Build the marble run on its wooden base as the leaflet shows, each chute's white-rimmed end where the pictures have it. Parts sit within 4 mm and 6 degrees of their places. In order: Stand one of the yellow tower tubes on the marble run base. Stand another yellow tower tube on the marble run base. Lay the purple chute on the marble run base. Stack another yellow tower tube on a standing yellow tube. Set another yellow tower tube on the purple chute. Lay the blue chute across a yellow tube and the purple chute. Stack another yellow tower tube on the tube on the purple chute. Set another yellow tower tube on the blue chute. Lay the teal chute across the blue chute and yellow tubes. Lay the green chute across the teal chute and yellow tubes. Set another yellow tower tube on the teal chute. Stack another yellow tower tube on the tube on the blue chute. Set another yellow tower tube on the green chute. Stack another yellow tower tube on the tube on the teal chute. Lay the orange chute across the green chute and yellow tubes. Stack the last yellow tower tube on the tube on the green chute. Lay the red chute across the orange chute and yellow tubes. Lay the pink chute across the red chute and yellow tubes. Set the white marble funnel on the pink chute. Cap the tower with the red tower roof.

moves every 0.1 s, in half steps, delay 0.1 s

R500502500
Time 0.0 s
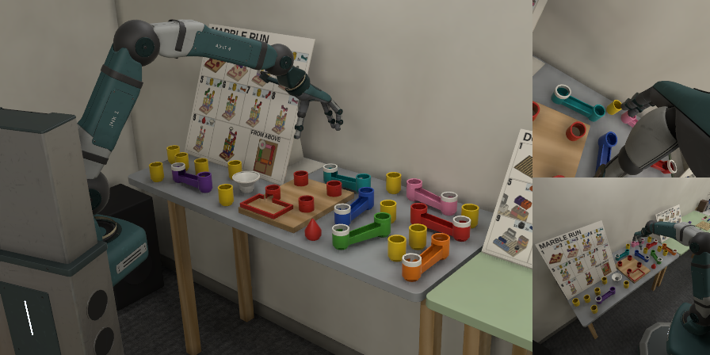C524 R522657683500600500586500550096t515488623i521606624m504606625e425582622

R500500500
R500490500e500486500
R500474500e500468500
R500462500e500456500
R500454500e498454500
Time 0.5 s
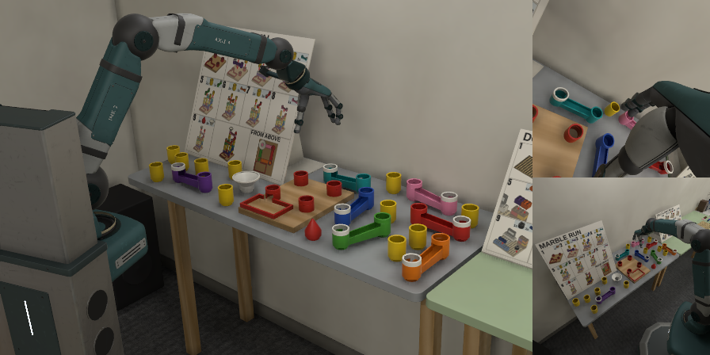C524 R522652683500600500586500550096t515488623i521606624m504606625e425579622

R500450500e498454500
R500452500e498456500
R500460500e500458500
R500464500e500458500
R500462500e500458500
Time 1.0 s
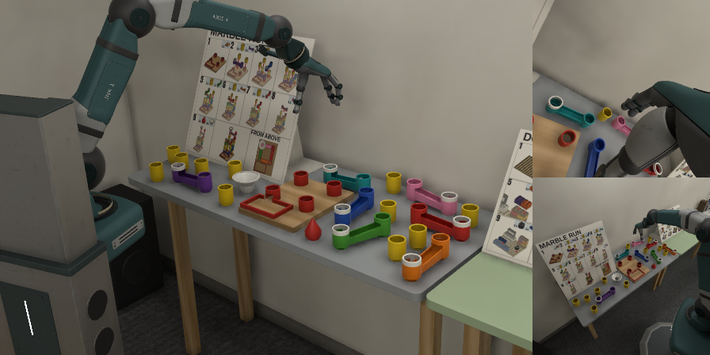C524 R522639683500600500586500550096t515488623i521606624m504606625e425567622

R500464500e500458500
R500464500e500458500
R500464500e500458500
R500466500e500458500
R500476500e502460502
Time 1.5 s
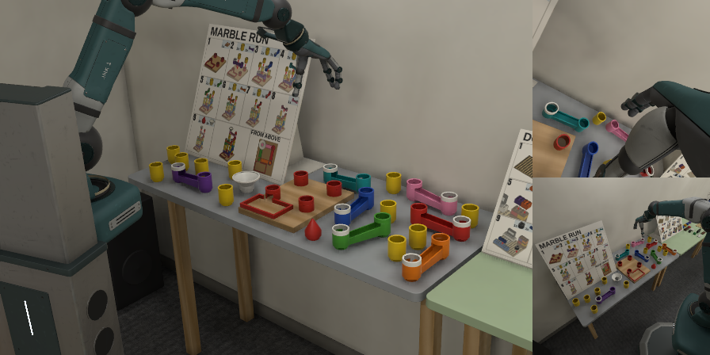C524 R522628683500600500586500550096t515488623i521606624m504606625e425555622

R500490500
hold
hold
hold
hold
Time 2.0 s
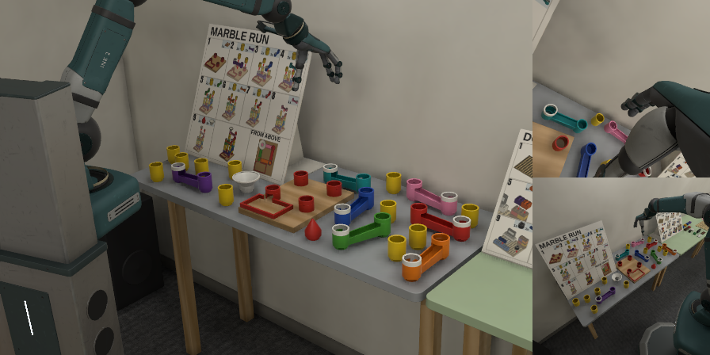C524 R522625683500600500586500550096t515488623i521606624m504606625e425550622

R500504500
B500500497
B500500491
B500500484
B500500476
B500500469
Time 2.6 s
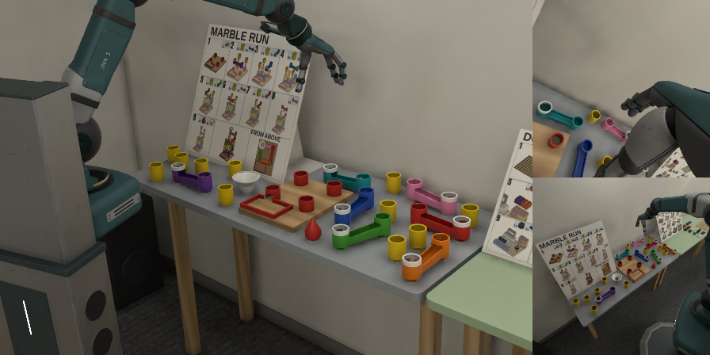C524 R525625679500600500588500548096t515488623i521606624m504606625e426550621

R500504498 B500500461
B500500455
B500500449
B500500443
B500500437
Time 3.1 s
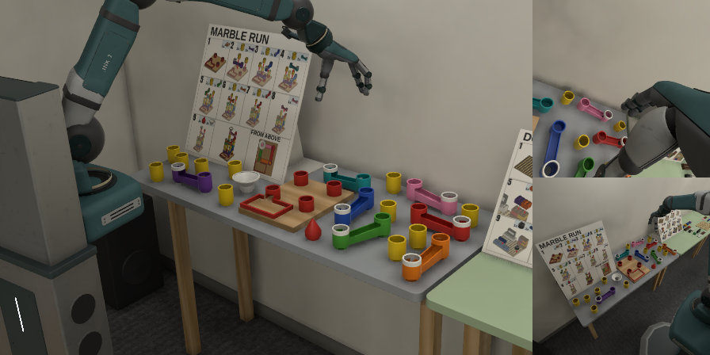C524 R538625654500600500594500533096t515488623i521606624m504606625e430550615

R502502498 B500500432
B500500429
R500504498 B500500425
B500500422
B500500418
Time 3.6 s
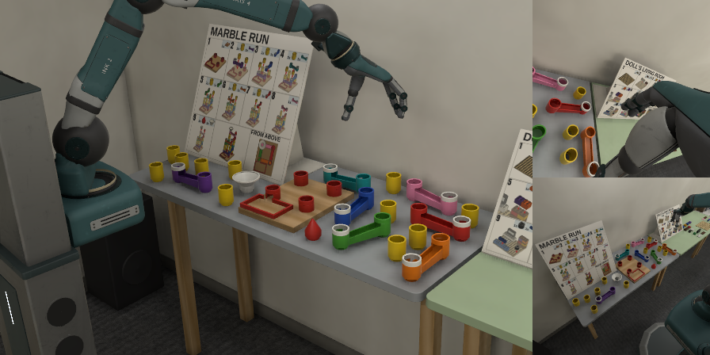C524 R549625616500600500600500510096t515488623i521606624m504606625e436550602

B500500416
B500500415
B500500414
B500500414
B500500415
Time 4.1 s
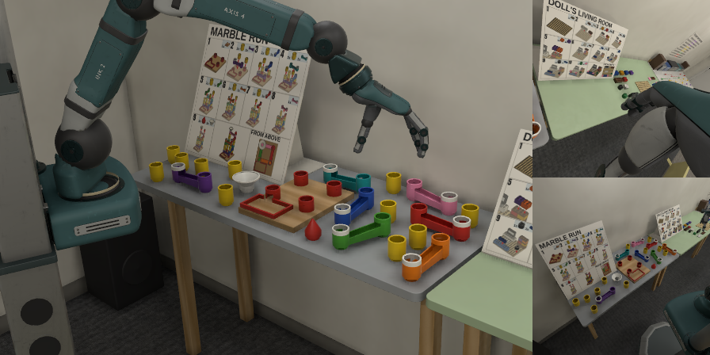C524 R549625559500600500597500476096t515488623i521606624m504606625e437550585

B500500416
B500500418
B500500421
B500500424
B500500427
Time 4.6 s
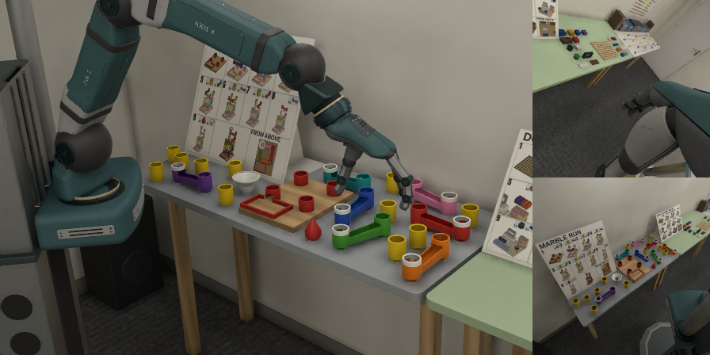C524 R533625510500600500585500448096t515488623i521606624m504606625e434550568

B500500432
B500500437
B500500443
B500500449
R500504500 B500500455
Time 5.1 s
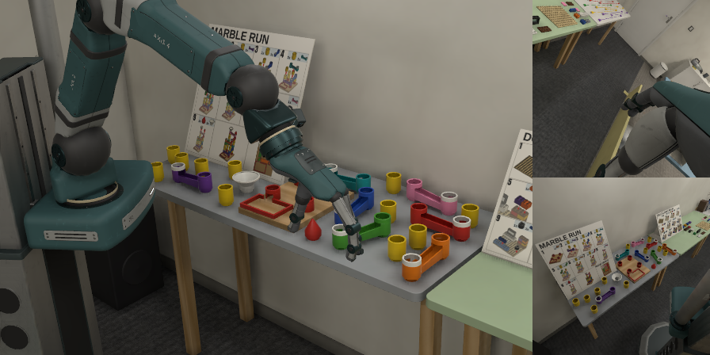C524 R510625477500600500571500429096t515488623i521606624m504606625e428550557

B500500462
R500504502 B500500469
B500500476
B500500483
R502504500 B500500491
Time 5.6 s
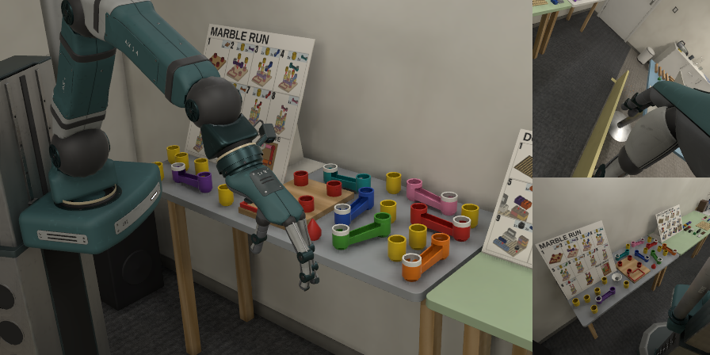C524 R496625463500600500562500421096t515488623i521606624m504606625e423550551

B502500500
B511500511
B523500525
R506506501 B536501539
B547502551
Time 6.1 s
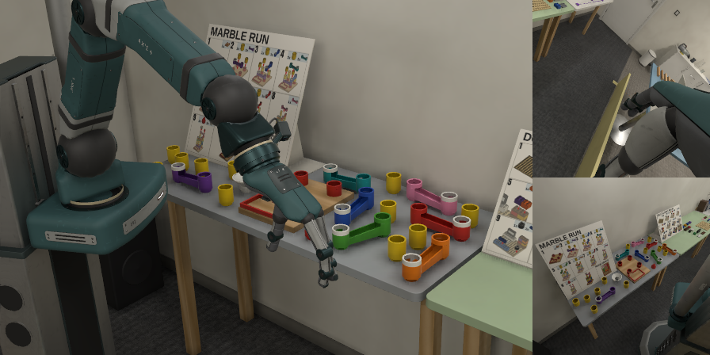C524 R507625465500600500564500424096t515488623i521606624m504606625e428550550

B556503559
R504506500 B561504564
B564504567
B564504567
B562504564
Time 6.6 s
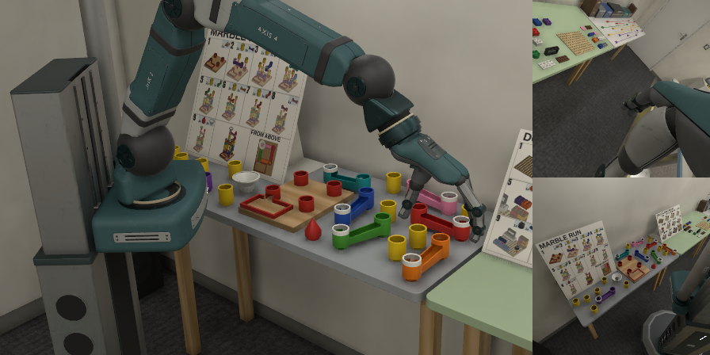C524 R562625491500600500580500440096t515488623i521606624m504606625e464550555

B556503558
B547502548
R496502500 B537502538
B525501526
R496502500 B512501511
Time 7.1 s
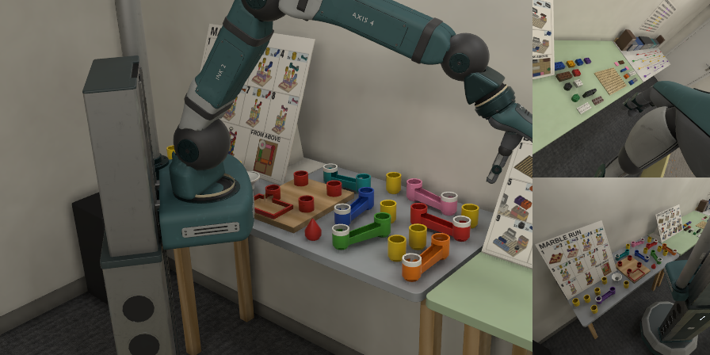C524 R602625521500600500590500457096t515488623i521606624m504606625e496550566

hold
R496500498
hold
hold
hold
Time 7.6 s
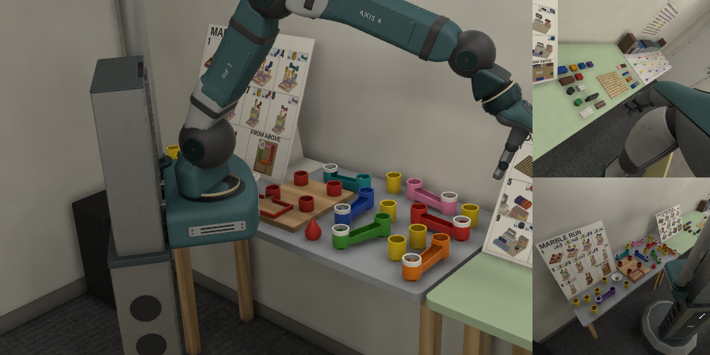C524 R604625522500600500590500457096t515488623i521606624m504606625e499550567

hold
R500510518500496500500 B500500500
R500520540500492500500
R501532564500488500500
R501544583500486502500
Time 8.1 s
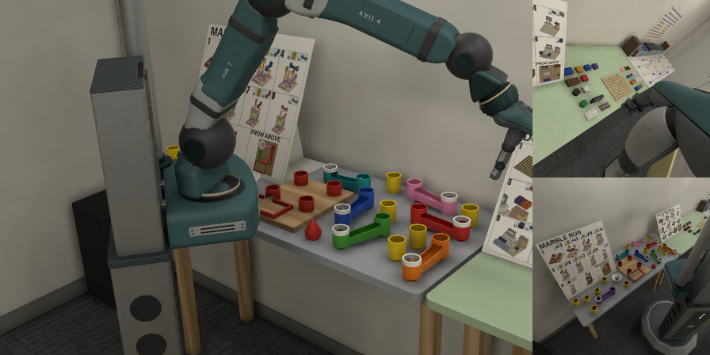C524 R604627527500600500592500461096t515488623i521606624m504606625e499550569

R499554600500482502500
R500558613500478502500
R499558621500476500500
R499556623500476500500t500505501i500495501m500494500
R499556625500476500500t500511501i500488501m500488500
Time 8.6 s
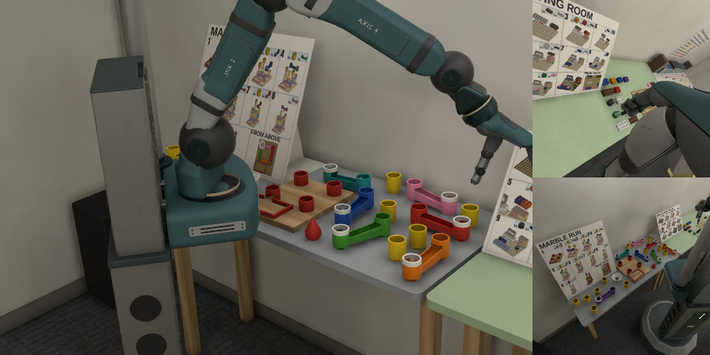C524 R603641555499600499598501479096t515488623i521606624m504606625e498548575

R499556627500474500500t500512501i500486501m500488500
R497556626500474500500t500513500i500488500m500488500
R495556626500476500500t500504500i500499500m500499500
R495558624500476500500t500515501i500492501m500494500
R497562624500476498500t500505500i500498500m500499500
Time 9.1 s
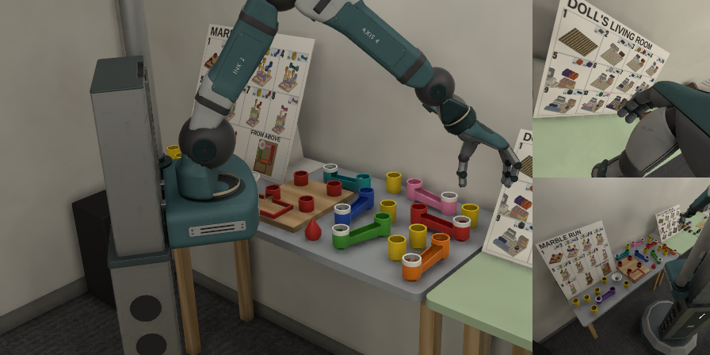C524 R602653583499600498600501499072t515503624i521590626m504591625e502550584

R495564626500476498500t500516500i500490500m500494500
R494562628500476500500t500496499i500501499m500498500
R497560626500476500500m500498500
R501562621500476498500
R514566616502480498500
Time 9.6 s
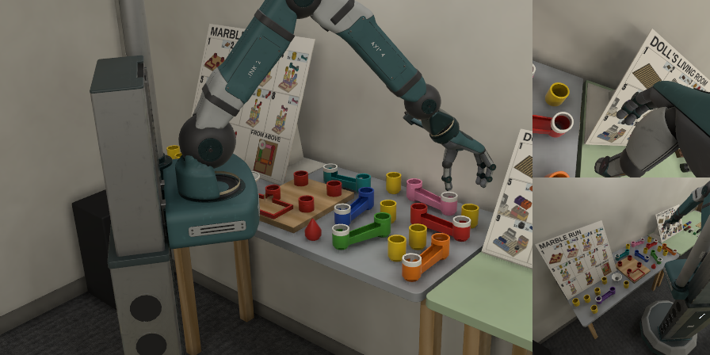C524 R601670618500600497597500524064t515508624i521587625m504588625e511556594

R528568614502484500500t500499500
R540566601502488500500
R547562583502492500500
R545552565504496500500
R541544551
